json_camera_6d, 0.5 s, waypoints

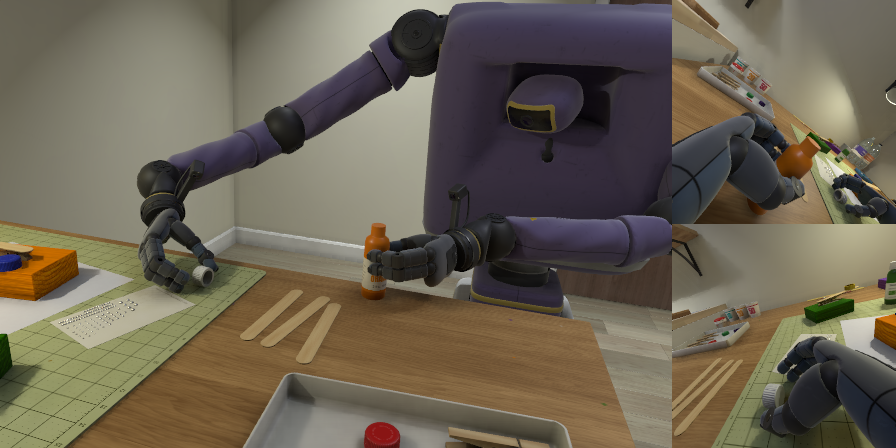R -199 67 702, 70 69 -16, -45 25 -86, 48, tips 17 9 106, 26 72 107, 7 72 107. L 58 46 687, -100 7 7, 5 -30 95, 26, tips 17 -15 106, 26 -57 107, 7 -57 107. Camera 309, 5 -95 -30
{"right": {"position": [-0.199, 0.067, 0.702], "rotation": [0.552, -0.677, -0.486, -0.446, 0.253, -0.859], "gripper": 0.048, "thumb": [0.017, 0.009, 0.106], "index": [0.026, 0.072, 0.107], "middle": [0.007, 0.072, 0.107]}, "left": {"position": [0.058, 0.046, 0.687], "rotation": [-0.085, -0.952, -0.294, 0.051, -0.299, 0.953], "gripper": 0.026, "thumb": [0.017, -0.015, 0.106], "index": [0.026, -0.057, 0.107], "middle": [0.007, -0.057, 0.107]}}

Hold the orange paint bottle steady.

{"right": {"position": [-0.194, 0.067, 0.705], "rotation": [0.553, -0.676, -0.487, -0.446, 0.254, -0.858], "gripper": 0.032, "thumb": [0.017, 0.014, 0.106], "index": [0.026, 0.062, 0.107], "middle": [0.007, 0.062, 0.107]}, "left": {"position": [0.058, 0.046, 0.687], "rotation": [-0.085, -0.952, -0.295, 0.051, -0.300, 0.953], "gripper": 0.011, "thumb": [0.019, -0.052, 0.092], "index": [0.026, -0.032, 0.094], "middle": [0.007, -0.042, 0.101]}}
